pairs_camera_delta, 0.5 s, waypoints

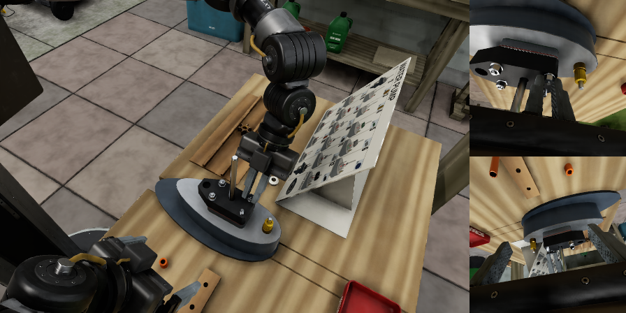R -112 173 467, 31 16 94, -80 -49 35, 110. L 35 79 614, -30 86 42, 85 44 -30, 12. Base. Camera 1468, 5 -63 -77

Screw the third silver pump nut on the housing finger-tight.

R: position x=+0 y=+0 z=+0 | L: position x=+0 y=+0 z=+0 rotation rx=-1.1 ry=+14.8 rz=+17.7 grip=-12 | base forward=+0 left=+0 turn_left=+0.0
